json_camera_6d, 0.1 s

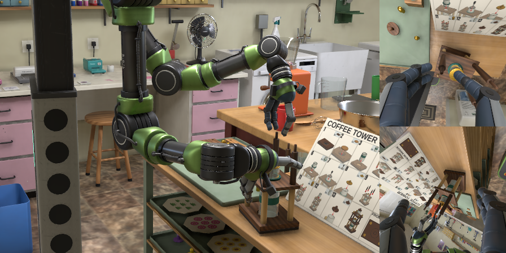R 204 134 1371, 38 42 83, -85 52 12, 126, tips 0 -75 146, 12 74 147, -12 74 147. L 267 4 1660, -6 95 29, 45 29 -85, 41, tips 0 30 146, 12 -28 147, -12 -28 147. Base. Camera 725, 2 -96 -27
{"right": {"position": [0.204, 0.134, 1.371], "rotation": [0.376, 0.744, -0.552, -0.847, 0.518, 0.121], "gripper": 0.126, "thumb": [0.000, -0.075, 0.146], "index": [0.012, 0.074, 0.147], "middle": [-0.012, 0.074, 0.147]}, "left": {"position": [0.267, 0.004, 1.660], "rotation": [0.892, -0.076, 0.446, 0.448, 0.289, -0.846], "gripper": 0.041, "thumb": [0.000, 0.030, 0.146], "index": [0.012, -0.028, 0.147], "middle": [-0.012, -0.028, 0.147]}, "base": [0.000, 0.000, 0.000]}

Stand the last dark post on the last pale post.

{"right": {"position": [0.204, 0.134, 1.371], "rotation": [0.377, 0.744, -0.553, -0.846, 0.519, 0.121], "gripper": 0.126, "thumb": [0.000, -0.075, 0.146], "index": [0.012, 0.074, 0.147], "middle": [-0.012, 0.074, 0.147]}, "left": {"position": [0.263, -0.028, 1.681], "rotation": [0.891, -0.074, 0.447, 0.448, 0.291, -0.845], "gripper": 0.041, "thumb": [0.000, 0.030, 0.146], "index": [0.012, -0.028, 0.147], "middle": [-0.012, -0.028, 0.147]}, "base": [0.000, 0.000, 0.000]}
